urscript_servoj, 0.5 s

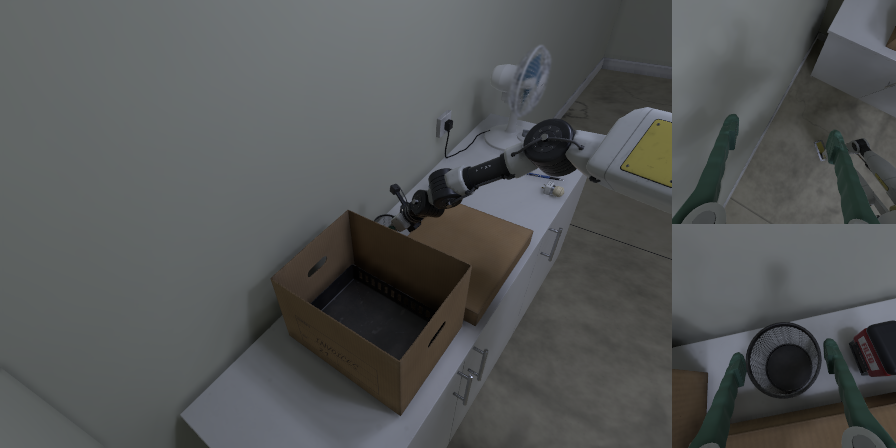R joints 101 64 -121 52 -22 -9 -42, 598 -876 64, 43 -48 -77, -75 -66 0, 110. L joints 43 133 21 139 -55 36 -44, 392 369 525, 40 -8 -91, -42 -90 -11, 124. Torso joints 479. Camera 748 120 1018, 1 -74 -67, -99 9 -11
servoj([1.7696, 1.1252, -2.1125, 0.9037, -0.3909, -0.1603, -0.7385]) # right
rq_move(29) # right
servoj([0.7452, 2.3248, 0.3646, 2.4222, -0.9618, 0.6211, -0.7660]) # left
rq_move(0) # left
set_torso([0.479])

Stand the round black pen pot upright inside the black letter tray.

servoj([1.7692, 1.1252, -2.1118, 0.9025, -0.3908, -0.1598, -0.7391]) # right
rq_move(133) # right
